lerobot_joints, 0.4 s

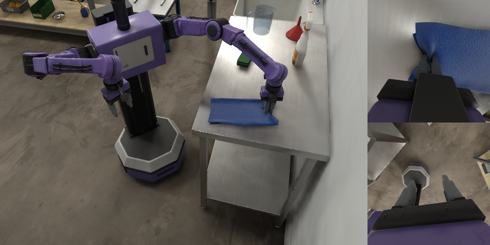R joints 137 41 66 93 83 120 -10, 486 -193 1122, 0 0 -100, 27 -96 0, 62. L joints 115 24 7 41 13 -80 -27, 666 429 920, 12 -8 -99, -56 -83 0, 12. Torso joints 693. Camera 1306 -314 1951, -58 27 -77, 48 88 -5
{"right_j1.pos": 136.5, "right_j2.pos": 40.8, "right_j3.pos": 65.7, "right_j4.pos": 92.6, "right_j5.pos": 83.1, "right_j6.pos": 120.0, "right_j7.pos": -10.0, "right_grip.pos": 66, "left_j1.pos": 114.8, "left_j2.pos": 23.5, "left_j3.pos": 6.9, "left_j4.pos": 40.9, "left_j5.pos": 12.6, "left_j6.pos": -80.5, "left_j7.pos": -26.9, "left_grip.pos": 13, "t1.pos": 693.0}

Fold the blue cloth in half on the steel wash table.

{"right_j1.pos": 136.4, "right_j2.pos": 40.5, "right_j3.pos": 65.7, "right_j4.pos": 92.2, "right_j5.pos": 83.1, "right_j6.pos": 120.0, "right_j7.pos": -10.1, "right_grip.pos": 66, "left_j1.pos": 114.1, "left_j2.pos": 23.5, "left_j3.pos": 7.0, "left_j4.pos": 40.4, "left_j5.pos": 12.6, "left_j6.pos": -80.1, "left_j7.pos": -27.2, "left_grip.pos": 6, "t1.pos": 692.7}
